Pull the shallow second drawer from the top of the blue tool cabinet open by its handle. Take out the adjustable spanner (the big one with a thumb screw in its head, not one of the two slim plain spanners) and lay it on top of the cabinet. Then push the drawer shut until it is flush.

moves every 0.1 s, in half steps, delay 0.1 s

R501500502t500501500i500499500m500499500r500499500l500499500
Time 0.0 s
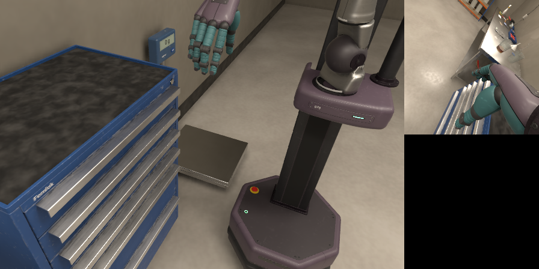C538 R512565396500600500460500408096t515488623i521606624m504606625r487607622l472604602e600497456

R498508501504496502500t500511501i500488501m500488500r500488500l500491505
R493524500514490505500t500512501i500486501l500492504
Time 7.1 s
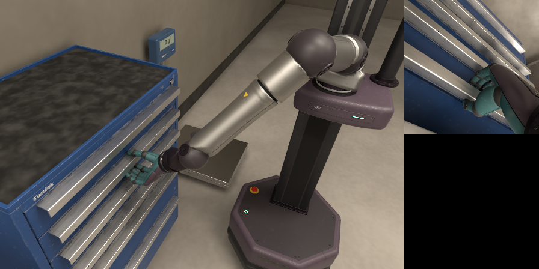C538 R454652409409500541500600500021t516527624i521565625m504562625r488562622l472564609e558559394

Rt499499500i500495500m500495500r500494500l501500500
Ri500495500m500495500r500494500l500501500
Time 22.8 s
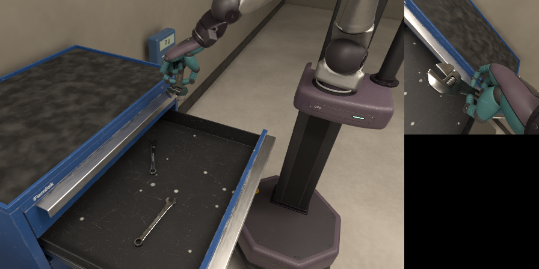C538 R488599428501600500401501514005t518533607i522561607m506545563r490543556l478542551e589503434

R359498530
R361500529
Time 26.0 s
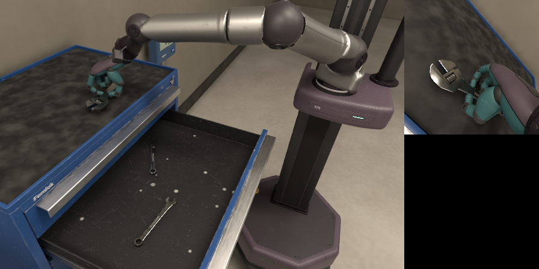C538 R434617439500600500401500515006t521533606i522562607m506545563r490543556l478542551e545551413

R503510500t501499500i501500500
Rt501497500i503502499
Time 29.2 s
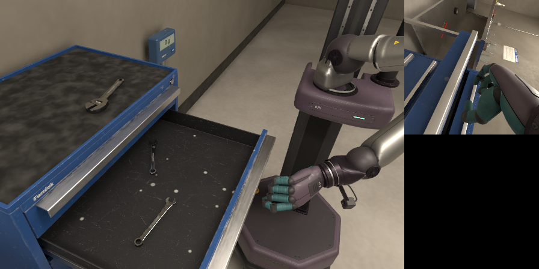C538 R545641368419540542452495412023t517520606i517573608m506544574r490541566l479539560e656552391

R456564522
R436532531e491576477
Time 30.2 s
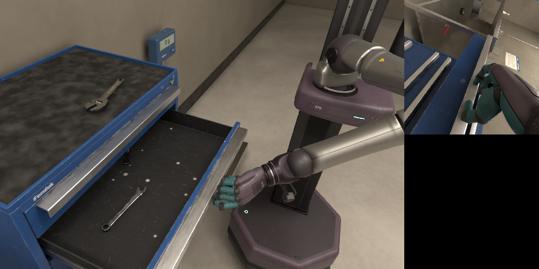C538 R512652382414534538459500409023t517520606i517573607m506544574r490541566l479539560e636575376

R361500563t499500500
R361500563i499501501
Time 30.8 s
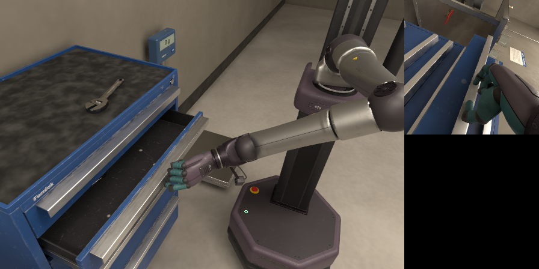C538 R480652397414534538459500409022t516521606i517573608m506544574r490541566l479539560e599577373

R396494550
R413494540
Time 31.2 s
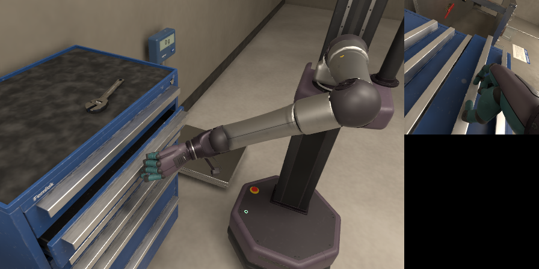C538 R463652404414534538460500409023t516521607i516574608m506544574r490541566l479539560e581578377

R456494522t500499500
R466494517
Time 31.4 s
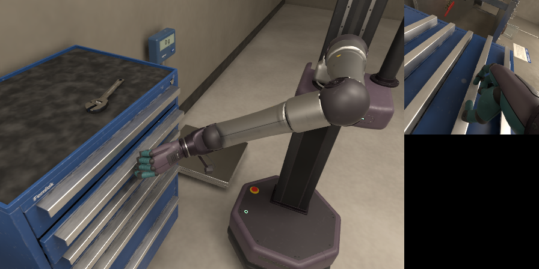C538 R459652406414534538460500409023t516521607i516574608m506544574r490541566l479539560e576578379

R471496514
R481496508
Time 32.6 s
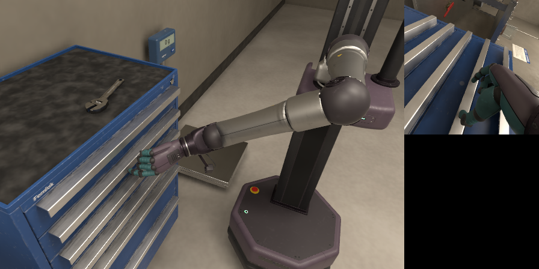C538 R460651406414534538460500408058t514497623i515597625m506544574r490541566l479539560e576578380

R599474456t502496500i501504499
R604468457t502502501
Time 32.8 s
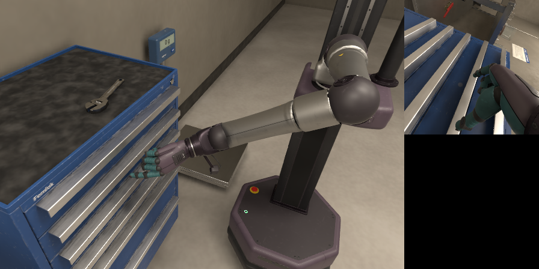C538 R464651404414534538460500409073t514486621i516604624m506544574r490541566l479539560e580576378

R597470460t501503501i499501499
R581476466i499503499
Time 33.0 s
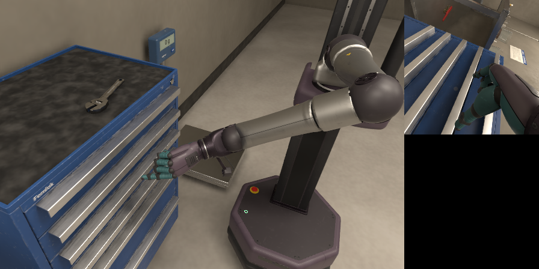C538 R475648399414534538460500408071t515487622i516602625m506544574r490541566l479539560e589573375

R566480472
R547486483
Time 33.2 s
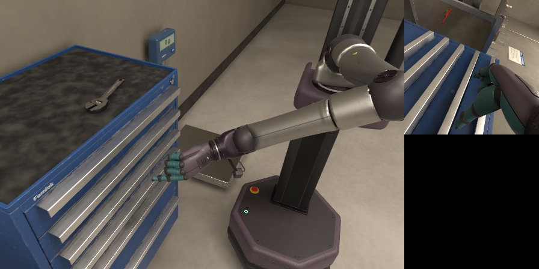C538 R482646396414534538460500408070t516488623i515603625m506544574r490541566l479539560e597571374

R529492492
R512496499
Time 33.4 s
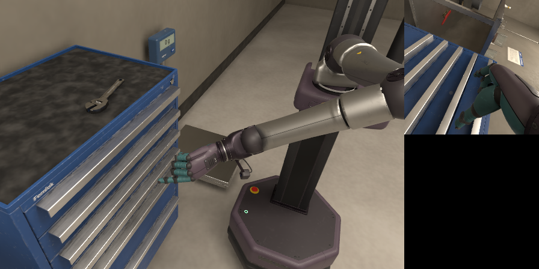C538 R486645394414534538460500408071t516488623i515605624m506544574r490541566l479539560e602569373

hold
hold
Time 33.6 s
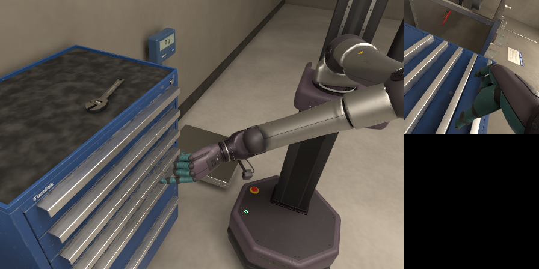C538 R487644394414534538460500409071t516488623i515606624m506544574r490541566l479539560e604569373

hold
hold
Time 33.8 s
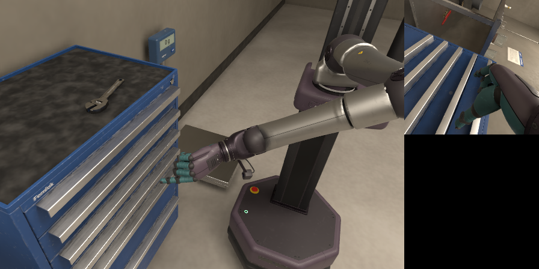C538 R487644394414534538460500409072t516488623i515606624m506544574r490541566l479539560e604569373

hold
R498500501
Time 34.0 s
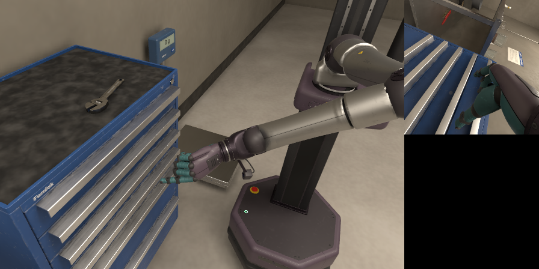C538 R487644394414534538460500409072t515488623i515606624m506544574r490541566l479539560e604569373

hold
hold
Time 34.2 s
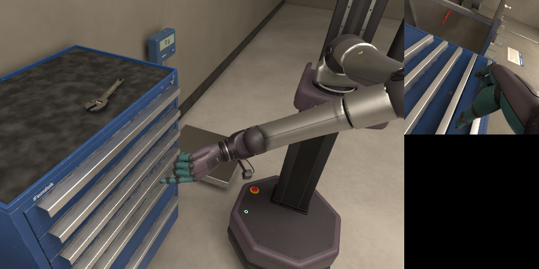C538 R486644394414534538460500409072t515488623i515606624m506544574r490541566l479539560e604569373

hold
hold
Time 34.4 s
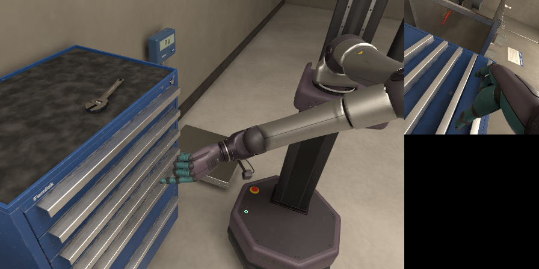C538 R486644394414534538460500409072t515488623i515606624m506544574r490541566l479539560e604569373

done
